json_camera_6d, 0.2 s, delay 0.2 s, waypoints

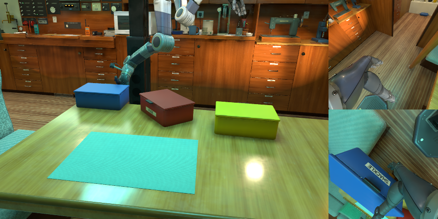R -276 -94 1412, -22 43 -88, -15 87 47, 96, tips 14 -36 106, 21 130 107, 4 130 108, -13 131 104, -31 125 84. L 420 -556 1445, 14 99 -7, -69 5 -72, 96, tips 15 12 123, 21 -106 124, 4 -106 125, -13 -107 122, -28 -104 102. Camera 1194, 1 -93 -36
{"right": {"position": [-0.276, -0.094, 1.412], "rotation": [-0.966, -0.228, 0.125, -0.146, 0.872, 0.466], "gripper": 0.096, "thumb": [0.014, -0.036, 0.106], "index": [0.021, 0.130, 0.107], "middle": [0.004, 0.130, 0.108], "ring": [-0.013, 0.131, 0.104], "little": [-0.031, 0.125, 0.084]}, "left": {"position": [0.420, -0.556, 1.445], "rotation": [0.708, -0.155, -0.689, -0.692, 0.048, -0.721], "gripper": 0.096, "thumb": [0.015, 0.012, 0.123], "index": [0.021, -0.106, 0.124], "middle": [0.004, -0.106, 0.125], "ring": [-0.013, -0.107, 0.122], "little": [-0.028, -0.104, 0.102]}}

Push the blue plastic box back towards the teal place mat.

{"right": {"position": [-0.284, -0.127, 1.413], "rotation": [-0.965, -0.228, 0.125, -0.146, 0.872, 0.467], "gripper": 0.096, "thumb": [0.014, -0.036, 0.106], "index": [0.021, 0.129, 0.108], "middle": [0.004, 0.130, 0.109], "ring": [-0.013, 0.131, 0.104], "little": [-0.031, 0.126, 0.083]}, "left": {"position": [0.421, -0.556, 1.444], "rotation": [0.707, -0.156, -0.689, -0.692, 0.047, -0.721], "gripper": 0.096, "thumb": [0.015, 0.012, 0.123], "index": [0.021, -0.106, 0.124], "middle": [0.004, -0.106, 0.125], "ring": [-0.013, -0.107, 0.122], "little": [-0.028, -0.104, 0.102]}}
